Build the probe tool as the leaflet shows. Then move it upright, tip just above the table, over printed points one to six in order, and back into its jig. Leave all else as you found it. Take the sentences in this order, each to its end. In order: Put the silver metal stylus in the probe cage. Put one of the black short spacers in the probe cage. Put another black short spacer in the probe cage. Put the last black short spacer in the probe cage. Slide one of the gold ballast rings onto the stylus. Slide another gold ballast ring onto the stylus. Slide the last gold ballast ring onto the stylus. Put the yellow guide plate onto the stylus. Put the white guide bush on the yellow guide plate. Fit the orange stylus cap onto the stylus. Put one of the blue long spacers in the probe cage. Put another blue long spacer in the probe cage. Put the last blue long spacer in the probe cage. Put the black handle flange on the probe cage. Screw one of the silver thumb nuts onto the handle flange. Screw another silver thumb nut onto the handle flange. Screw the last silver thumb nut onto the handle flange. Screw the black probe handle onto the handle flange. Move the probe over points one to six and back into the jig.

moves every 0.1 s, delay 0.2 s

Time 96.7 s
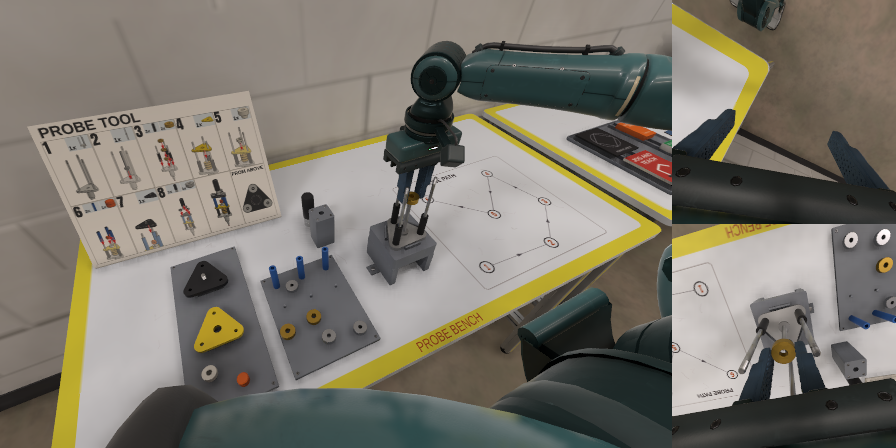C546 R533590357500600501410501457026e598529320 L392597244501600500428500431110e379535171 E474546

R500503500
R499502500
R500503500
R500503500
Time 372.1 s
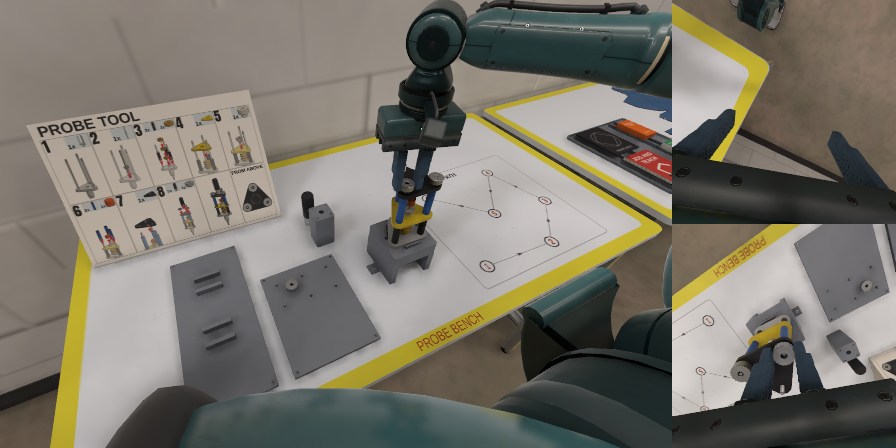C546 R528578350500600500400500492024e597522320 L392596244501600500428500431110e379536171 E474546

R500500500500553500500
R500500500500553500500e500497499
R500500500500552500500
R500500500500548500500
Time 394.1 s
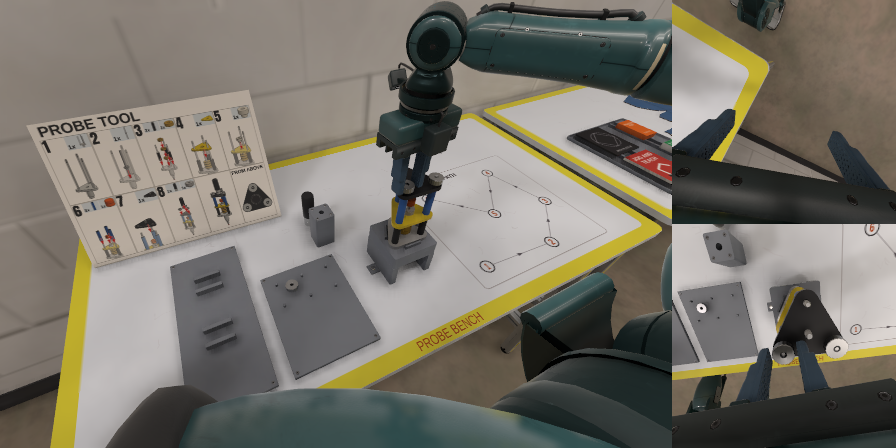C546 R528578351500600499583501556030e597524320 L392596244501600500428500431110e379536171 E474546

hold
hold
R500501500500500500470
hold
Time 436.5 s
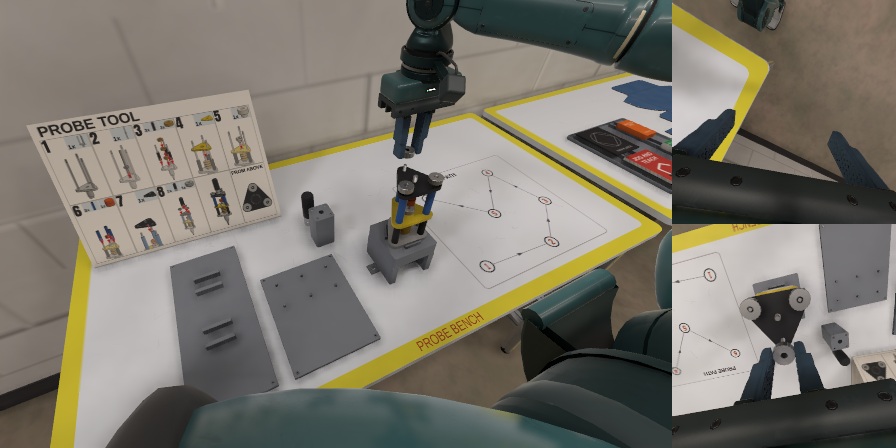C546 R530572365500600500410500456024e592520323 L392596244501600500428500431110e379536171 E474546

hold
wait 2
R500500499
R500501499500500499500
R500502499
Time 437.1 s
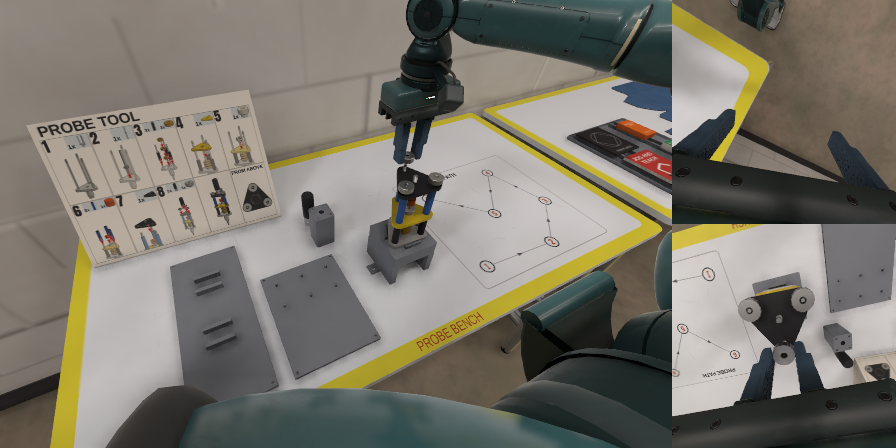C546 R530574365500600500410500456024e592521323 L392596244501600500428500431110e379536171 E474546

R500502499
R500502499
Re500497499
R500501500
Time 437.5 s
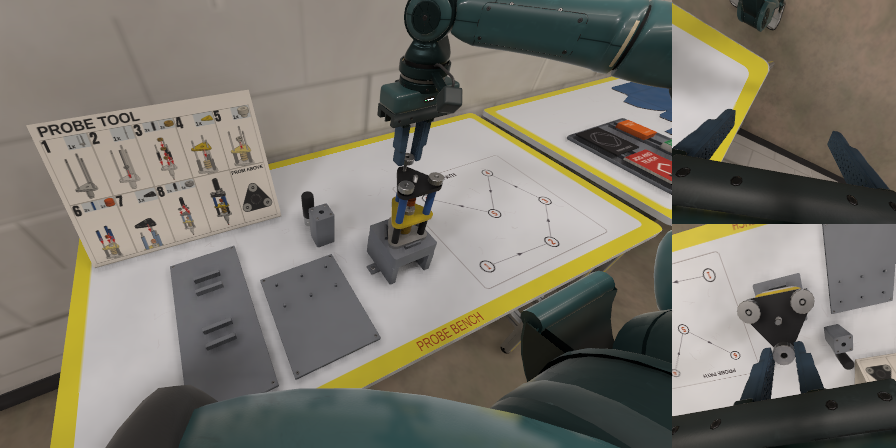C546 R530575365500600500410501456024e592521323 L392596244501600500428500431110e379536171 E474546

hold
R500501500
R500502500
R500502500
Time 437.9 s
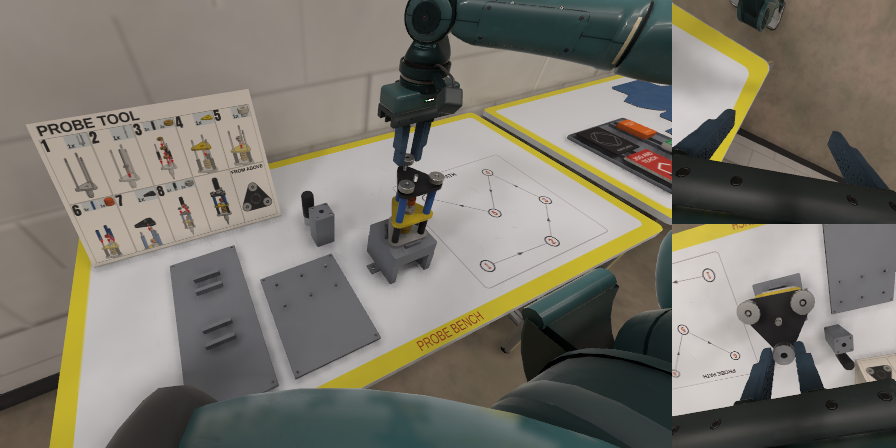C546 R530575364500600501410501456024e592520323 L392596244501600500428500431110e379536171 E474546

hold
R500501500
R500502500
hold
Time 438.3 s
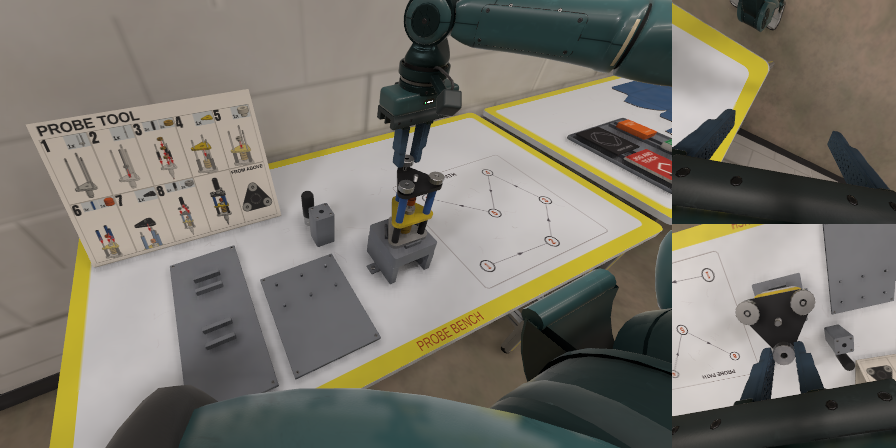C546 R530576364500600501410501456024e592520323 L392596244501600500428500431110e379536171 E474546

R500501500
hold
R500501500
R501502500
hold
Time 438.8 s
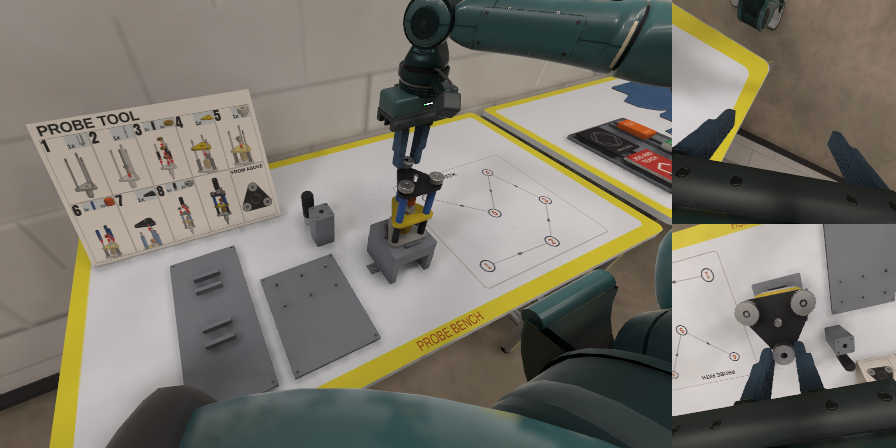C546 R530576365500600500410501456024e592521323 L392596244501600500428500431110e379536171 E474546

R501501499
R500502499
hold
R500501500
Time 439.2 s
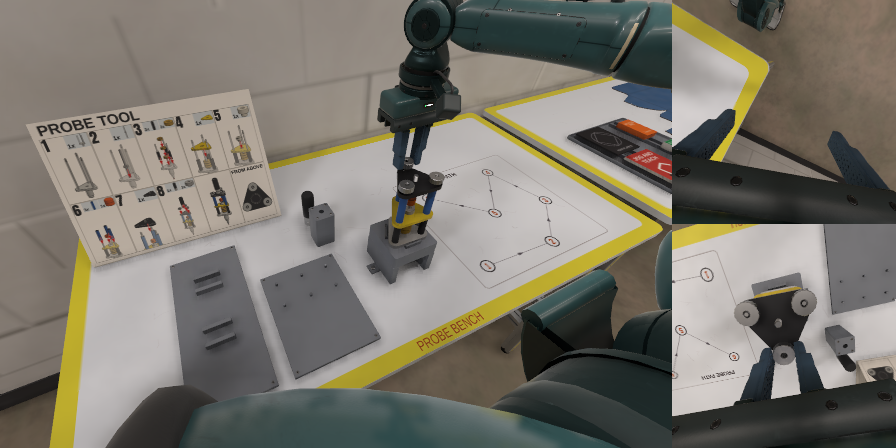C546 R530577365500600501410500456024e592521323 L392596244501600500428500431110e379536171 E474546

R500501500
R500502500
hold
R500500500
R500500499
hold
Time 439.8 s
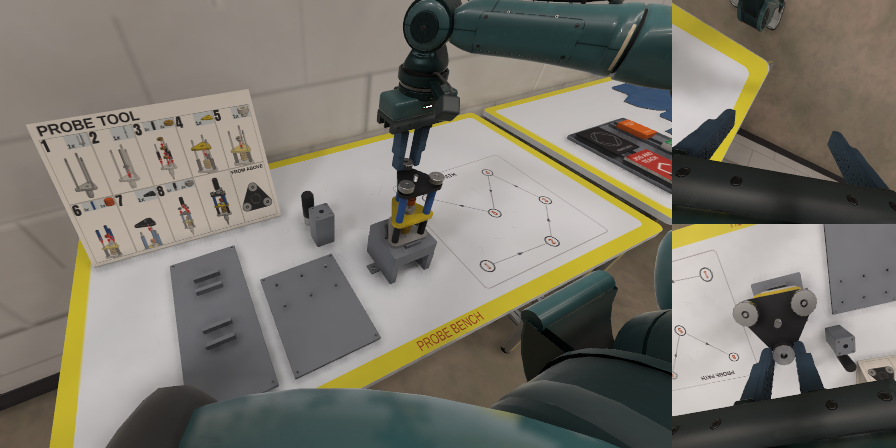C546 R530577365500600501410500456024e592521323 L392596244501600500428500431110e379536171 E474546

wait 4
R501500499500501500500
R501500499500506500500
R500500499500513500500
R500501500500524500500
R500501500500534500500
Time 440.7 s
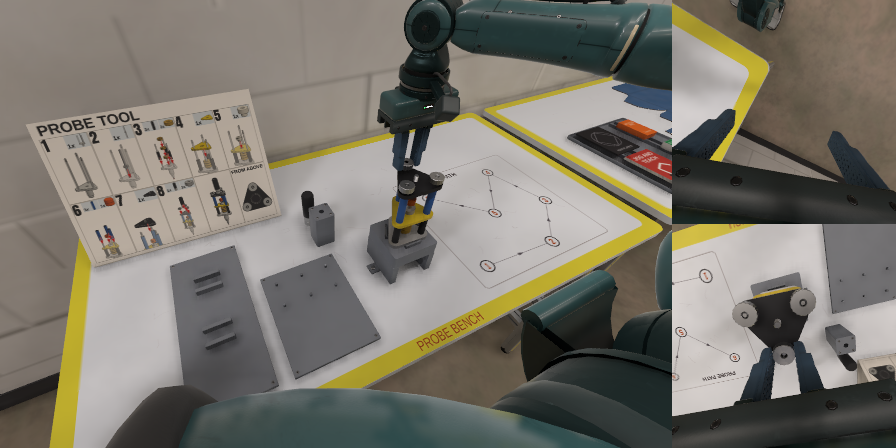C546 R530577364500600501408500460024e592521323 L392596244501600500428500431110e379536171 E474546

R500500500500541500500
R500500500500545500500e499496500
R500500500500547500500
R500500500500548500500
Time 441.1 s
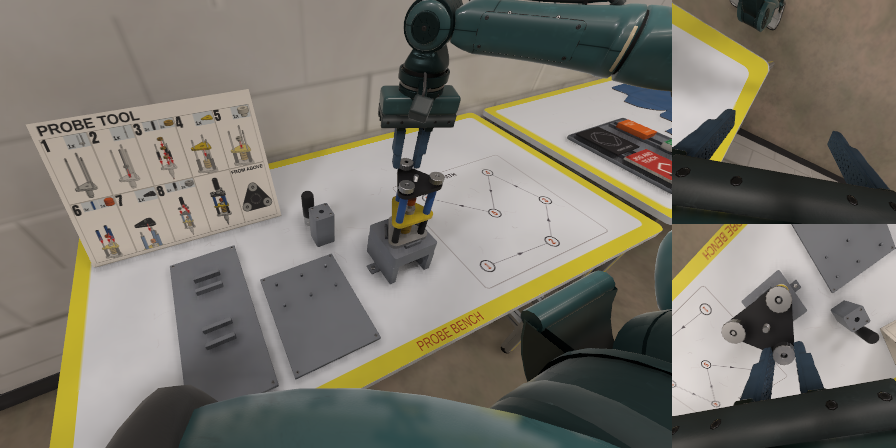C546 R530577364500600501400500497024e592521323 L392596244501600500428500431110e379536171 E474546

R501500499500548500500
R501500499500548500500e500497499
R501500500500548500500
R501500500500547500500
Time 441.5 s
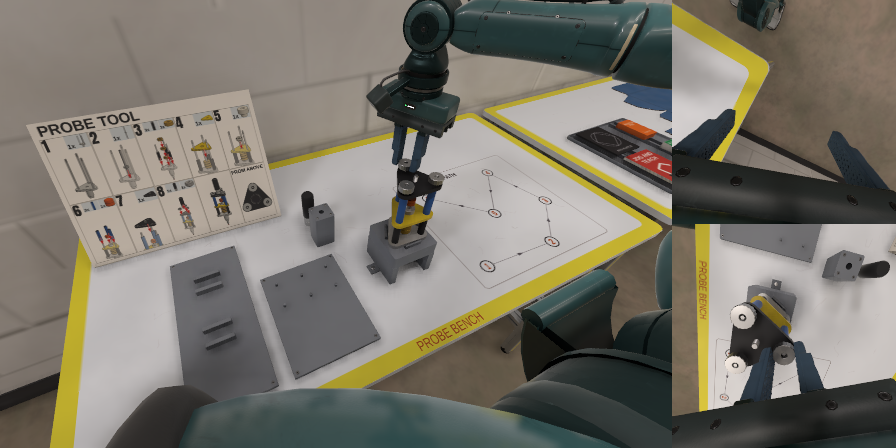C546 R529578365501600500427500569024e592521323 L392596244501600500428500431110e379536171 E474546

R501500500500544500500
R500500500500539500500e499496500
R500500500500529500500
R500500500500519500500
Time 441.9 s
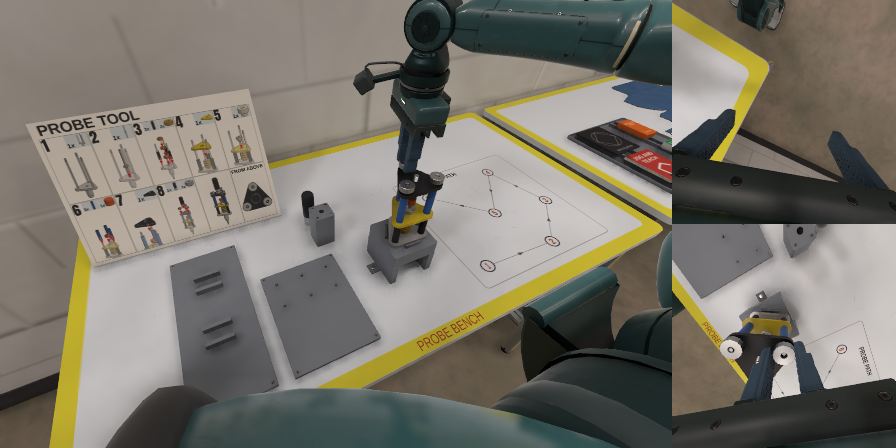C546 R529577365500600500487500599024e592520323 L392596244501600500428500431110e379536171 E474546

R501500500500509500500
hold
hold
R500500500500500500515
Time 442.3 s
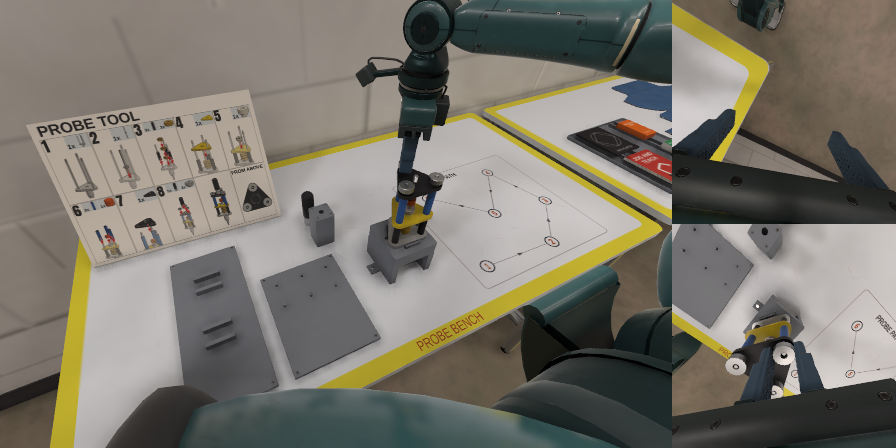C546 R529578365500600500518500598024e592519323 L392596244501600500428500431110e379536171 E474546

R500500500500500500506
hold
hold
hold
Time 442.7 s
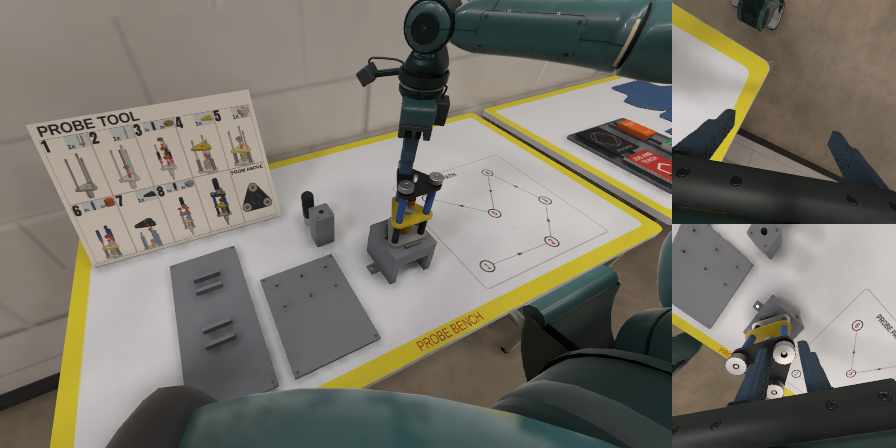C546 R529578365500600500519500598033e592519323 L392596244501600500428500431110e379536171 E474546

hold
R500500500500499500500
R500500500500494500500
R500500500500486500500
R500500500500474499500
R500500500500464499500
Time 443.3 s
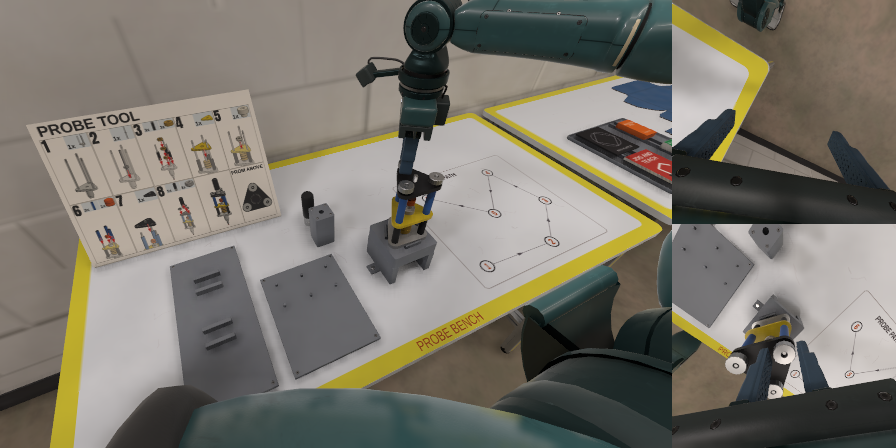C546 R529578365500600500517500599030e592519323 L392596244501600500428500431110e379536171 E474546

R500500500500456500500e500500500
R500500500499451500500
R500500500499449500500
R500500500500448500500
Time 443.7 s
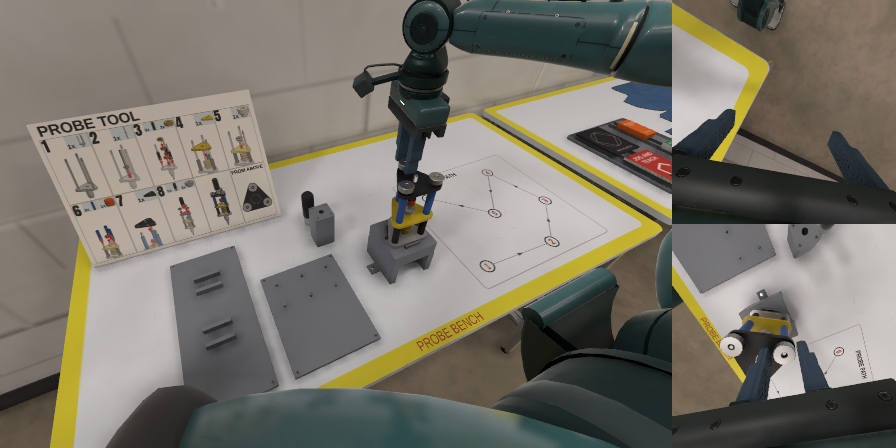C546 R529578365501600500474500597030e592520323 L392596244501600500428500431110e379536171 E474546

R500500500500448500500e501500499
R500500500500448500500
R500500500500449500500
R500500500500449500500e500501500
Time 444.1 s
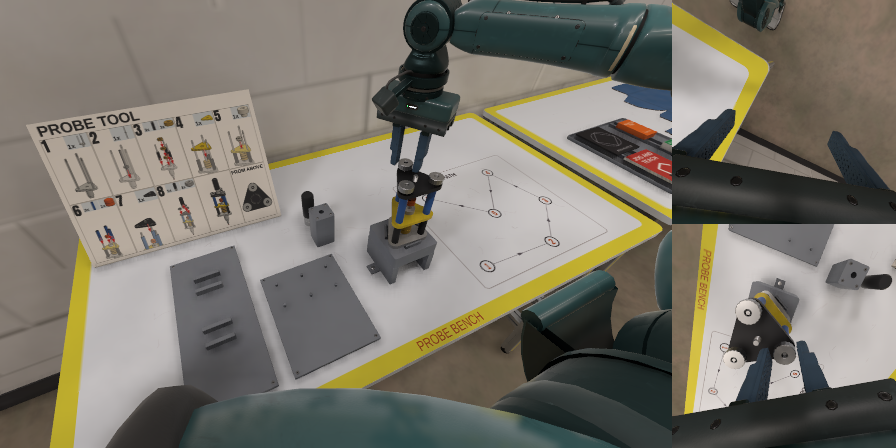C546 R529578365501600500415500552030e592521323 L392596244501600500428500431110e379536171 E474546

R500500500500448500500
R499500500500448500500
R500500500500449500500e500500501
R500500500500449499500
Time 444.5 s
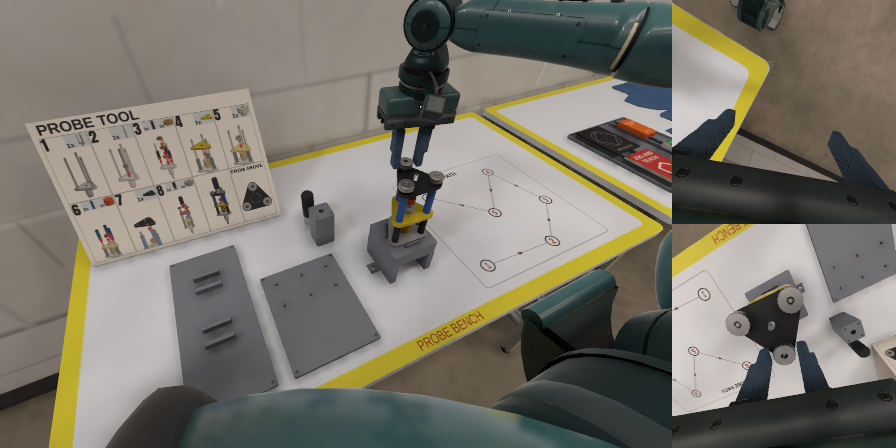C546 R530577364500600501402500479030e592521323 L392595244501600500428500431110e379536171 E474546

R500500500500448500500
R500501500500448500500
R501501500500449500500e500500499
R500500500500449500500
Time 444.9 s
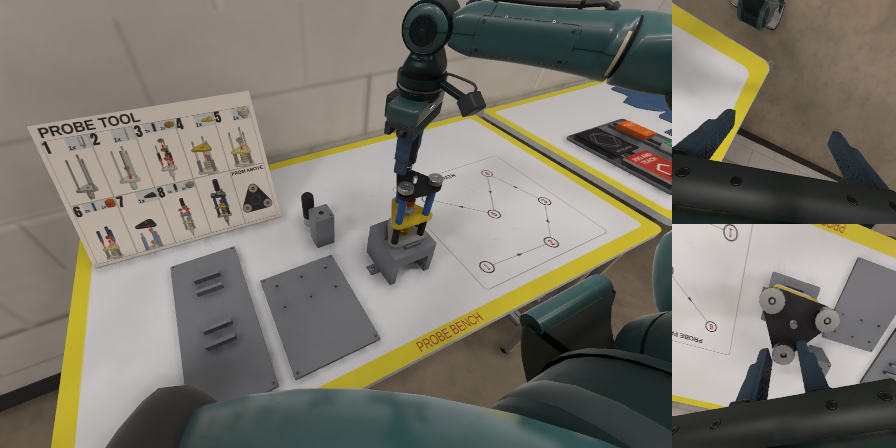C546 R530578365500600501453501412030e592523323 L392597244501600500428500431110e379536171 E474546

R499499500500448500500
R500500500500448500500
R501501500500448500500e500500500
R500500500500449500500
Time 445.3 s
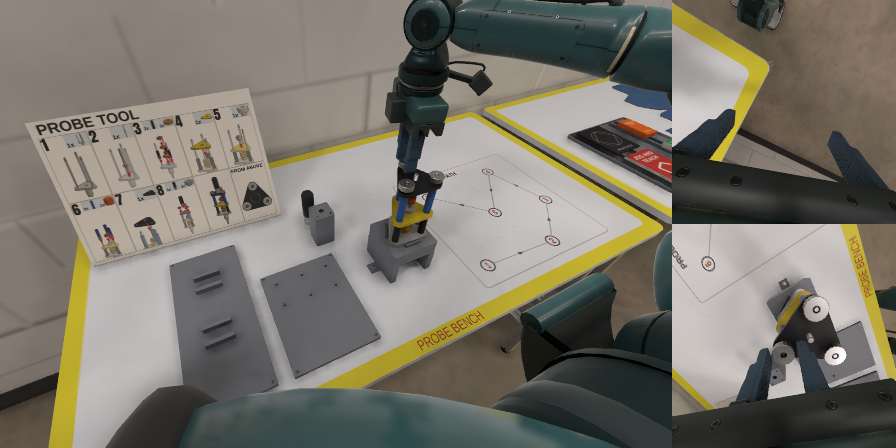C546 R530577365499600500527501404030e592522323 L392595244501600500428500431110e379536171 E474546

R499499500501449500500
R500500500500448500500
R501500500500448500500e500500500
R501501500500449500500
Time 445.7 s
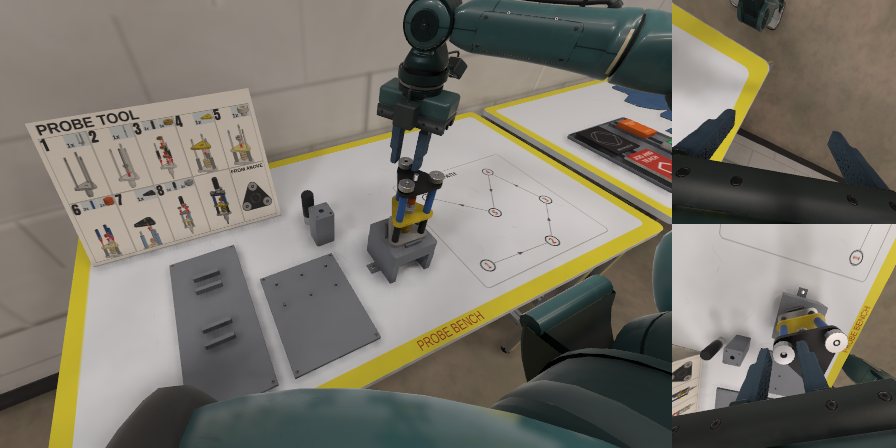C546 R530577366499600500586501450030e592523323 L392595244501600500428500431110e379536171 E474546

R500500500500453500500
R500500500500458500500
R500500500500469500500
R500500500500480500500e500497500
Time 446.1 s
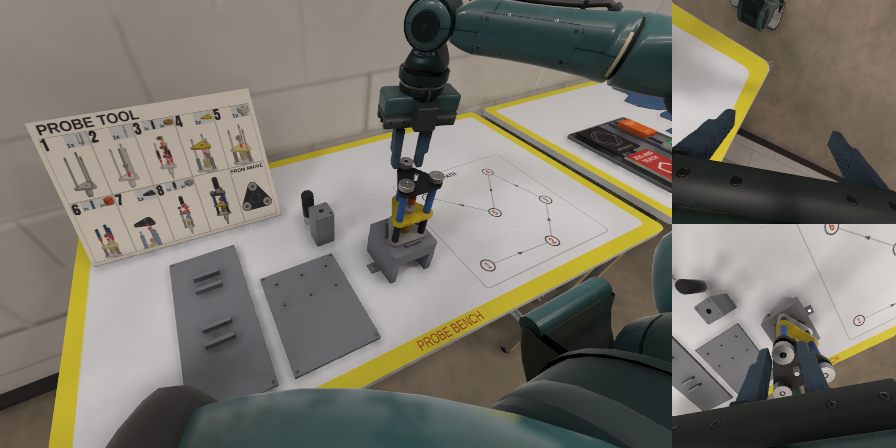C546 R530577366500600499598501521030e592524323 L392595244501600500428500431110e379536171 E474546

R500500500500490500500
R500500500
hold
R500500500500501500469
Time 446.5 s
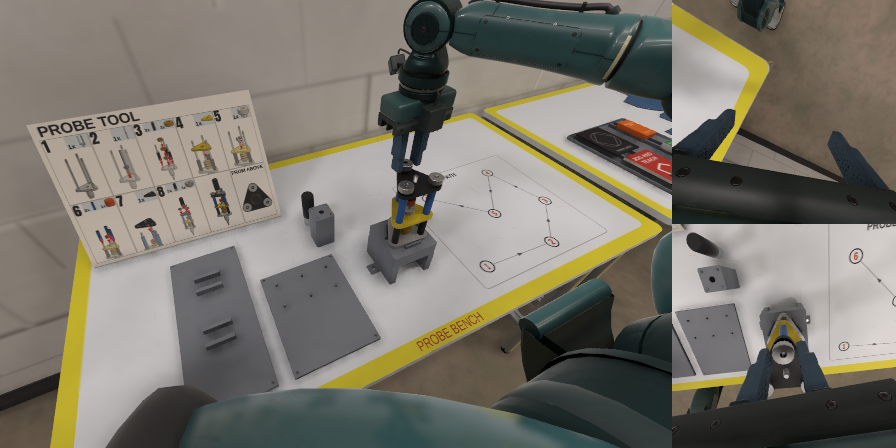C546 R530578366500600499586501552030e592524323 L392596244501600500428500431110e379535171 E474546

hold
hold
hold
hold
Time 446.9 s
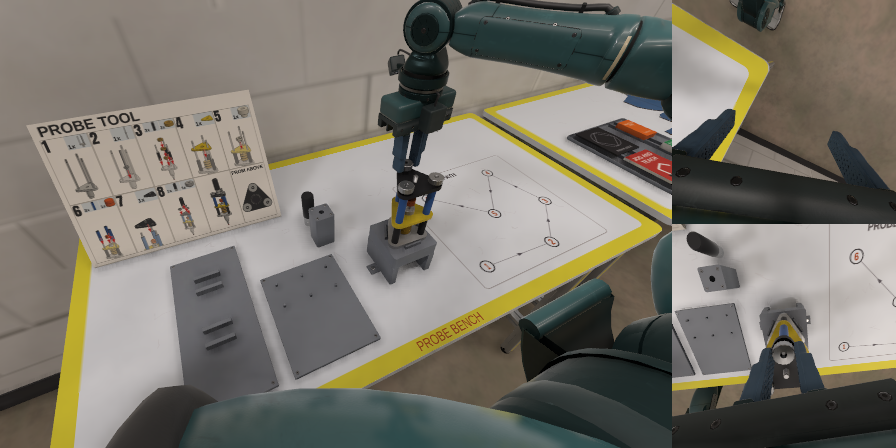C546 R529578366500600499585501552025e592524323 L392596244501600500428500431110e379536171 E474546

hold
R500500500500506500500
R500500500500514500500
R500500500500526500500
R500500500500537500500
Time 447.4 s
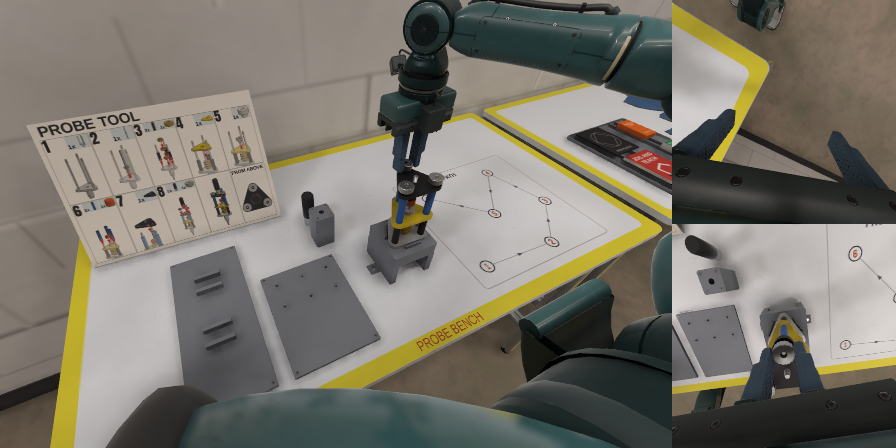C546 R529578366500600499588501547024e592524323 L392596244501600500428500431110e379536171 E474546

R500499500500545500500
R500499500500549500500e500496499
R501499500500551500500
R501500500500552500500
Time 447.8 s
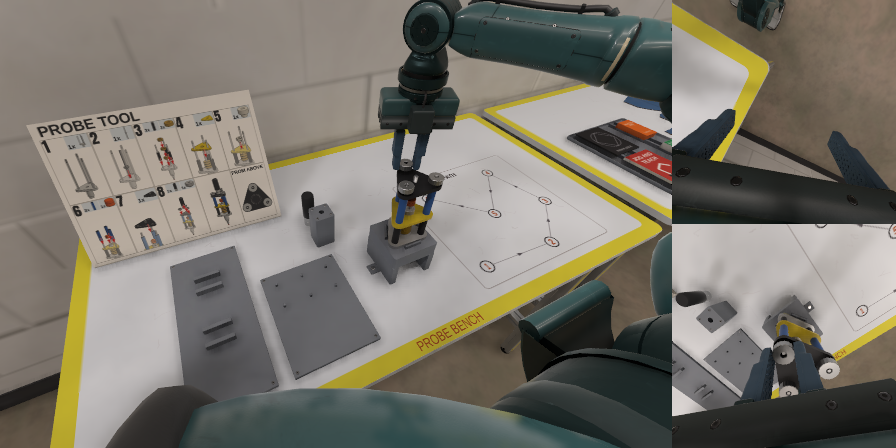C546 R530578366499600499600501501024e592525324 L392596244501600500428500431110e379536171 E474546

R501500500500552499500
R501500500500551499500e499496500
R501500500500551500500
R501500500500552500500
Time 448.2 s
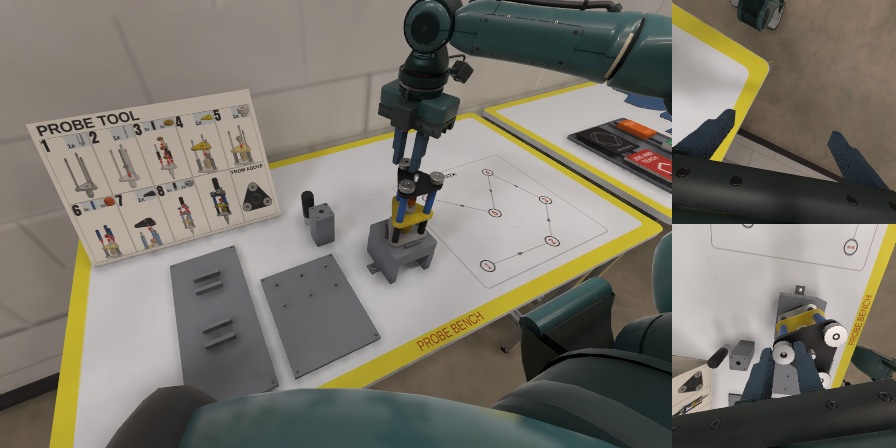C546 R530578365499600500566501425024e592524323 L392596244501600500428500431110e379536171 E474546

R500500500500552500500
R500500500500552499500e499496500
R501500499500552500500
R501500499500552500500
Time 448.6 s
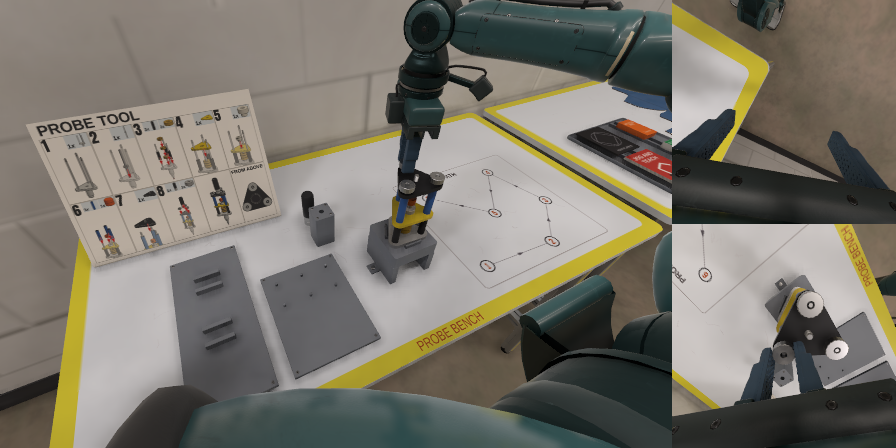C546 R530578365499600501496501400024e592523323 L392596244501600500428500431110e379536171 E474546

R501500500500551500500
R500500500500551500500e499496500
R500500500500552500500
R500500500500552500500
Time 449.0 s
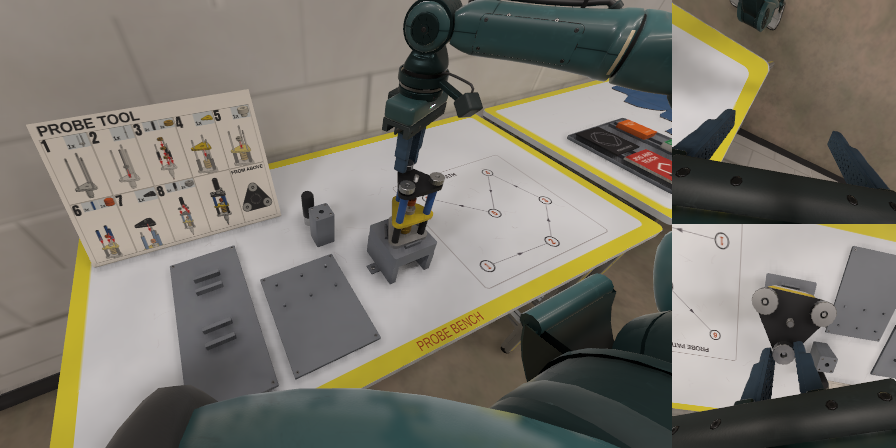C546 R530578365500600501428501431024e592522323 L392596244501600500428500431110e379536171 E474546

R500500500500552500500
R500500500500551500500e499496500
R500500500500551500500
R500499499500552500500
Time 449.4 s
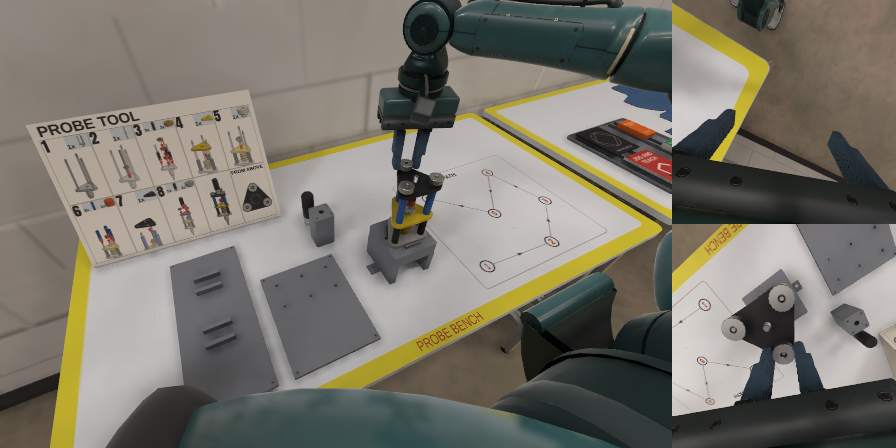C546 R530578365500600501400500501024e592522323 L392596244501600500428500431110e379536171 E474546

R500499499500552500500
R500499499500552500500e499497499
R500499500500552500500
R500499500500551500500
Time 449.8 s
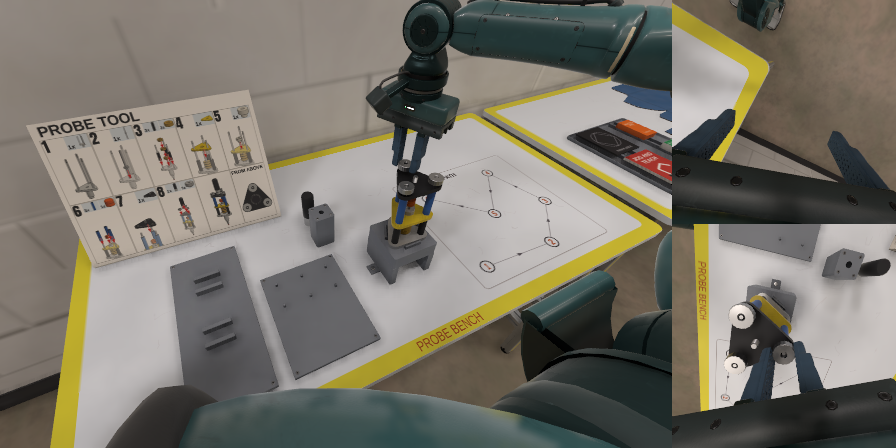C546 R529578365501600500429500570024e592521323 L392596244501600500428500431110e379536171 E474546

R500499500500547500500e500496500
R500499500500542500500
R499498499500531500500
R499498499500520500500
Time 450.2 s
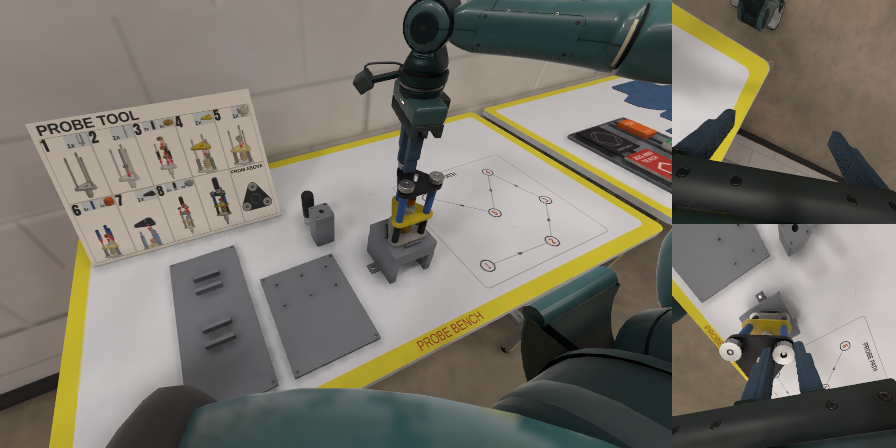C546 R529578365501600499493501600024e592520323 L392596244501600500428500431110e379536171 E474546

R499498499501510500500
hold
hold
hold
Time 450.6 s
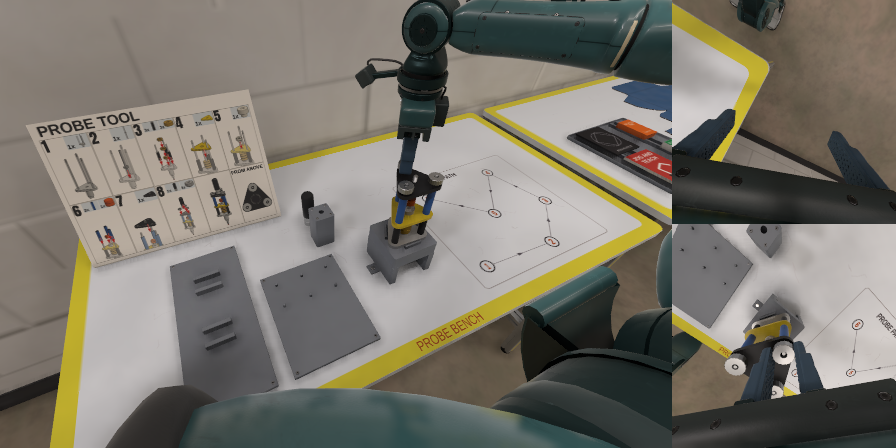C546 R529578365501600500519500598024e592519323 L392596244501600500428500431110e379536171 E474546

hold
hold
R500497500
hold
hold
R499497500500500500515
R499497500500500500506
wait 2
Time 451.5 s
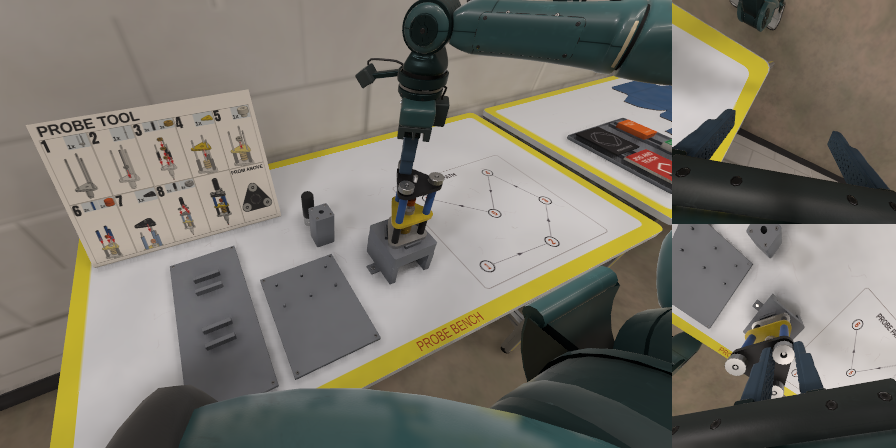C546 R529578365501600500519500598027e592519323 L392596244501600500428500431110e379536171 E474546

hold
R500502500
R500502500500499500500
R500501500500494500500
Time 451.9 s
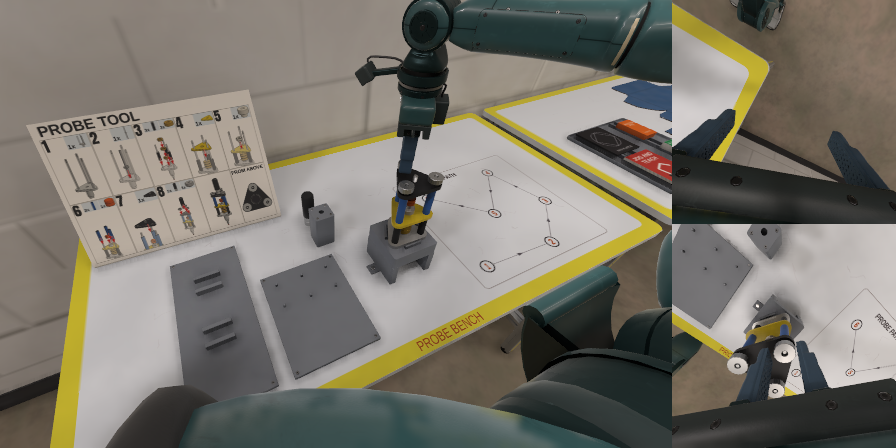C546 R529577365501600500519500598030e592519323 L392596244501600500428500431110e379536171 E474546

R500500500500486500500
R500500500500474500500
R501500500499464500500e500499499
R501500500499456500500
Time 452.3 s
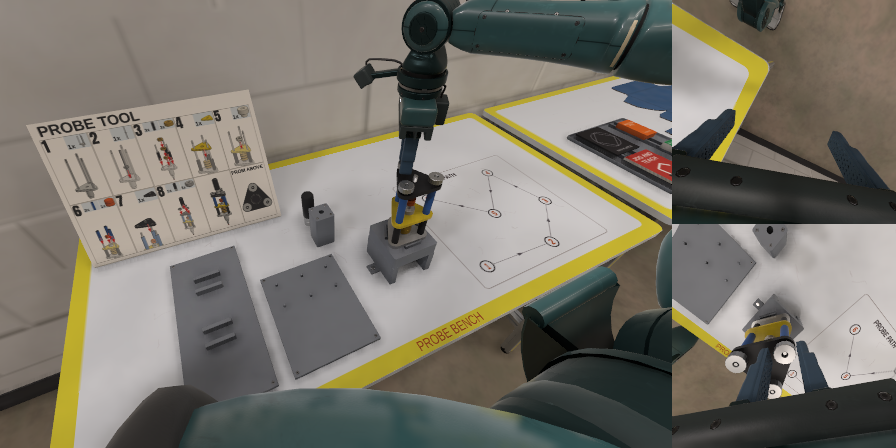C546 R529578365501600500509500600030e592520323 L392596244501600500428500431110e379536171 E474546

R500499500500451500500
R500500500500448500500
R500501500500448500500e500500500
R500501500500449500500
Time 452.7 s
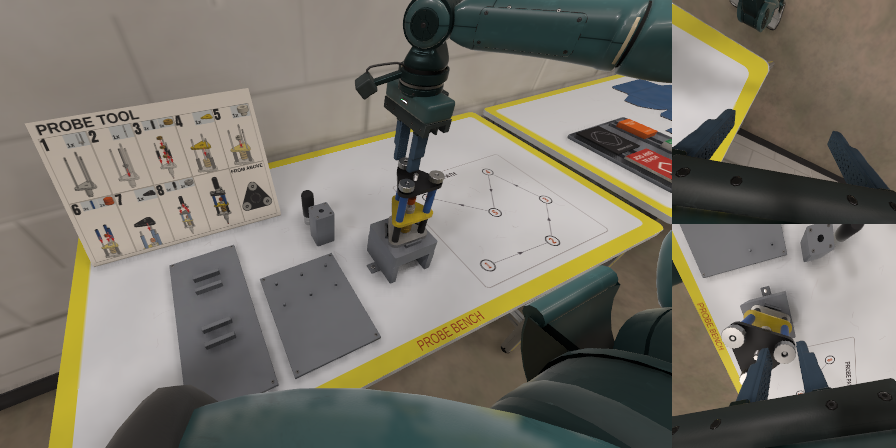C546 R529577365501600500449500586030e592519323 L392595244501600500428500431110e379536171 E474546

R500500500500449500500
R500500500500448500500
R500500500500448500500e500500501
R500499500500448500500
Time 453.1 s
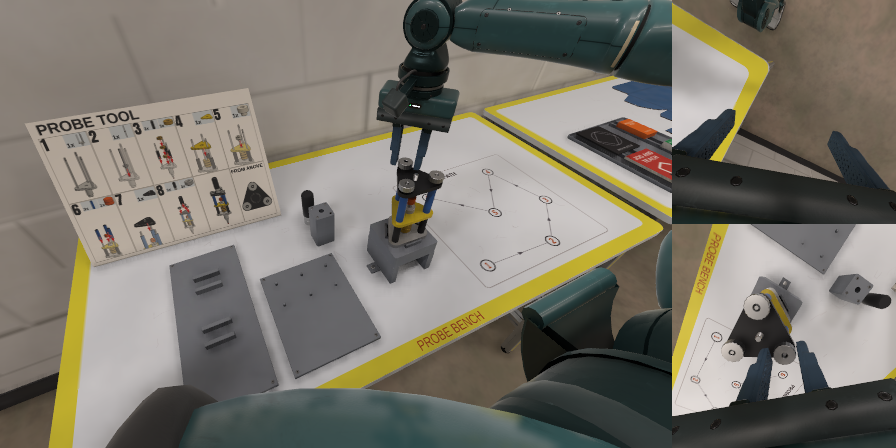C546 R530577364501600501404500526030e592520323 L392595244501600500428500431110e379536171 E474546

R500500501500449500500
R500501501500449499500
R500499500500448499500e499500500
R500499499500448500500
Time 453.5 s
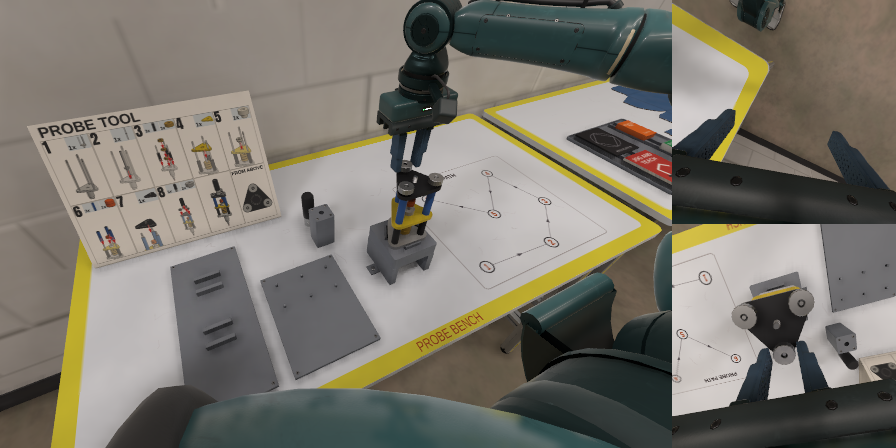C546 R530578365500600501412500452030e592522323 L392596244501600500428500431110e379536171 E474546

R500500500500448500500
R500500500500449500500e499500501
R499500500500449500500
R499500500500448500500
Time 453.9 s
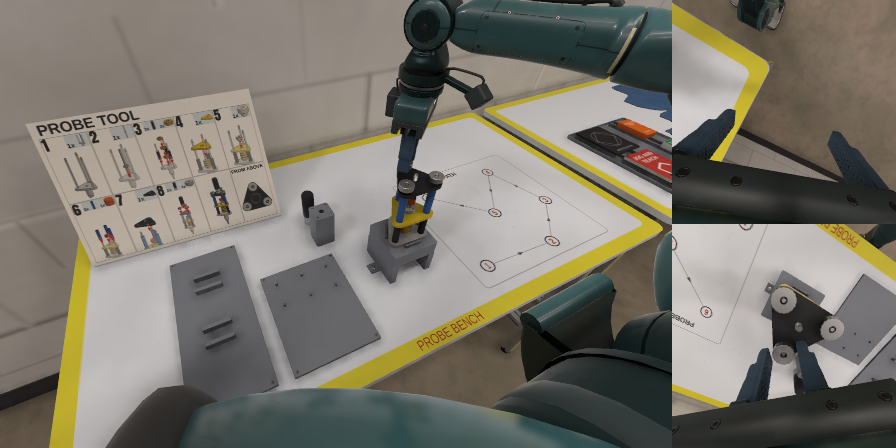C546 R530577365500600501471501404030e592522323 L392595244501600500428500431110e379536171 E474546

R500501500500448499500
R501500500500449500500e500499500
R500500500500449500500
R500500500500448500500
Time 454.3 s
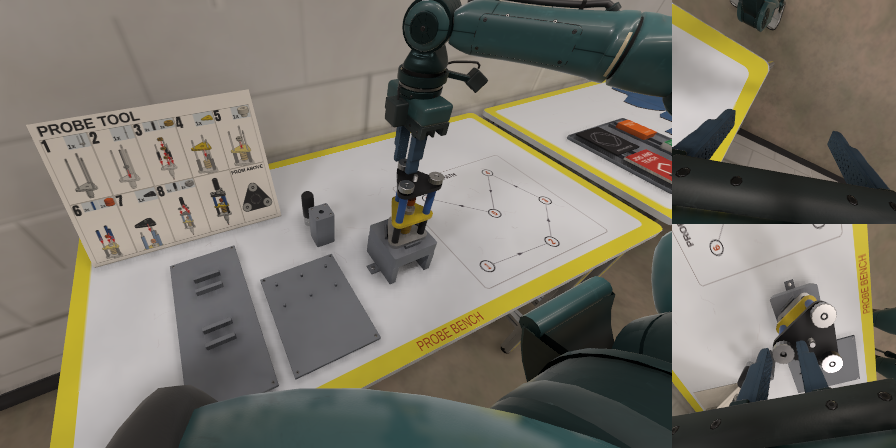C546 R530578365499600500537501407030e592523324 L392596244501600500428500431110e379536171 E474546

R500500500500448500500
R500500500500449500500e500500500
R500500500500449500500
R499500500500452500500
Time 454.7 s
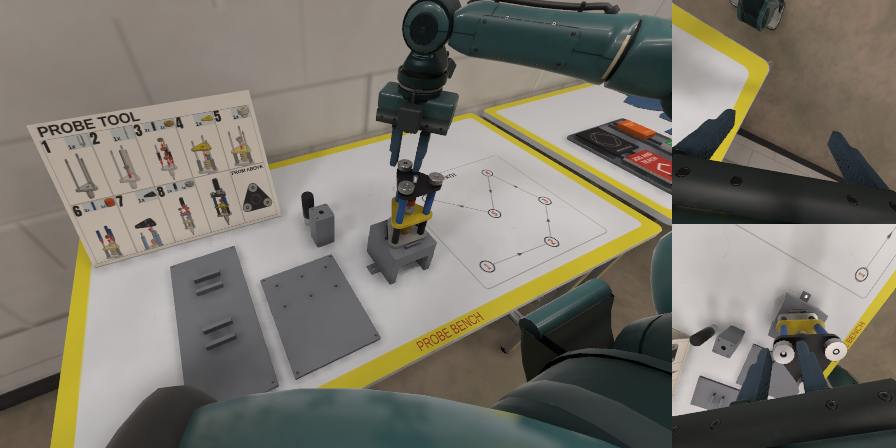C546 R530578366499600500594500467030e592524324 L392596244501600500428500431110e379536171 E474546

R500500500500458500500
R500500500500469500500
R500500499500480500500
R500500500500491500500e500497499
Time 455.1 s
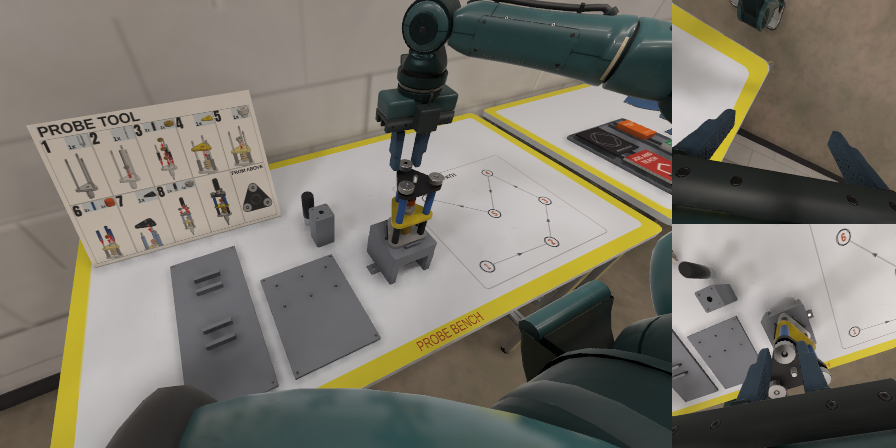C546 R529578366500600499593500536030e592525324 L392596244501600500428500431110e379536171 E474546

hold
R500499500500500500500
R500500500500500500470
R500500500
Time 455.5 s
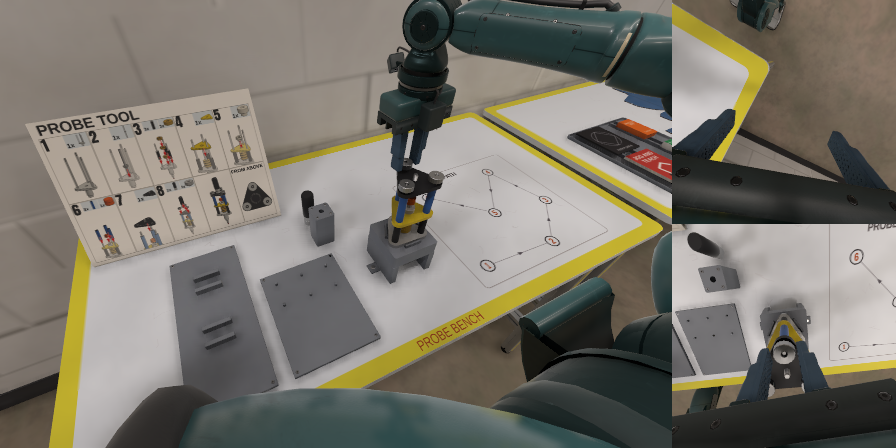C546 R529577366500600499585500552030e592523324 L392595244501600500428500431110e379536171 E474546

hold
hold
hold
hold
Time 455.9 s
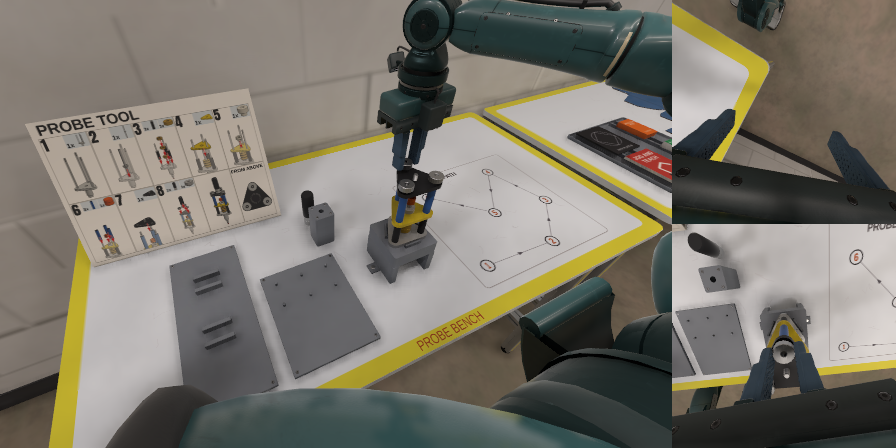C546 R529577366500600499585500552024e592523323 L392595244501600500428500431110e379536171 E474546

R500500500500506500500
R500500500500514500500
R500500500500526500500
R500500500500537500500
R500500500500545500500e500497500
